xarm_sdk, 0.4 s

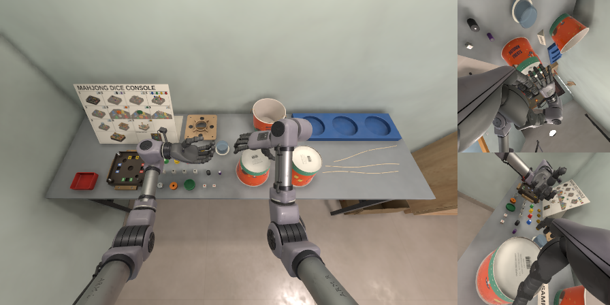R 550 -107 959, 0 0 -100, 26 97 0, 96, tips 15 -33 111, 28 126 109, 5 127 111, -18 127 108, -44 120 89. L 550 82 1058, 0 -80 60, 0 60 80, 44, tips 15 -17 124, 23 -76 126, 5 -77 125, -13 -77 122, -34 -77 109. Base. Head 0 62. Camera 224 0 1596, 47 0 -88, 0 -100 0
right.set_servo_cartesian([549.7, -106.7, 958.9, -179.9, 0.1, 165.1])
right.set_gripper_position(850)
right.move_thumb(15.1, -32.9, 110.6)
right.move_index(28.3, 126.2, 109.5)
right.move_middle(5.0, 127.3, 110.7)
right.move_ring(-18.3, 127.0, 107.5)
right.move_little(-43.7, 119.5, 88.8)
left.set_servo_cartesian([550.5, 81.9, 1057.8, 53.1, 0.2, 0.2])
left.set_gripper_position(391)
left.move_thumb(14.9, -17.2, 124.0)
left.move_index(23.1, -76.2, 125.5)
left.move_middle(5.0, -76.5, 125.1)
left.move_ring(-13.5, -77.0, 121.8)
left.move_little(-34.4, -77.5, 109.5)
base.move(0.0, 0.0, 0.0)
head.move(0.1, 62.1)

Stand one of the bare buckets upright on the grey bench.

right.set_servo_cartesian([548.7, -109.1, 957.8, -179.8, 0.1, 165.1])
right.move_thumb(15.1, -34.6, 109.1)
right.move_index(28.4, 126.4, 109.3)
right.move_middle(5.0, 127.4, 110.9)
right.move_ring(-18.4, 126.6, 108.0)
right.move_little(-44.3, 121.0, 87.4)
left.set_gripper_position(390)
left.move_thumb(14.8, -17.1, 123.9)
left.move_index(23.3, -76.1, 125.6)
left.move_middle(5.0, -77.2, 125.3)
left.move_ring(-13.7, -77.0, 121.7)
left.move_little(-34.7, -77.6, 109.5)
